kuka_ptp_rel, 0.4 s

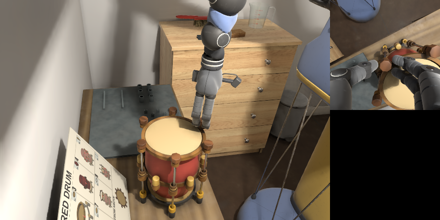R joints 110 17 -109 118 -70 11 132, 614 39 272, 1 0 -100, 54 84 1, 29, tips 0 -27 176, 15 25 177, -15 26 178. Torso joints 743. Base. Camera 889 672 782, -19 -79 -58, -98 21 3

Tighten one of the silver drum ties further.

PTP_REL {A1 2.58, A2 -0.38, A3 -0.12, A4 -1.42, A5 0.39, A6 2.91, A7 -10.82}
GRIP(32.2)
SET_index({index_x 0.0, index_y 2.1, index_z 0.1})
